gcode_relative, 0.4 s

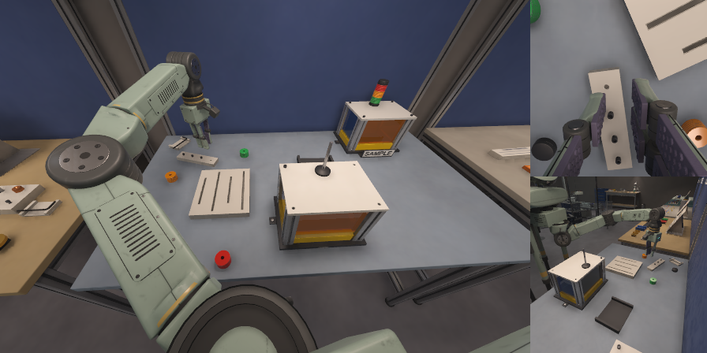R 840 43 127, -1 -1 -100, -78 63 0, 22. Base. Camera 235 -22 500, 69 -19 -70, -27 -96 0

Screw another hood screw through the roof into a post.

G91 G1 X42.4 Y35.7 Z-52.2 A0.0 B-0.2 C20.4 S22.4
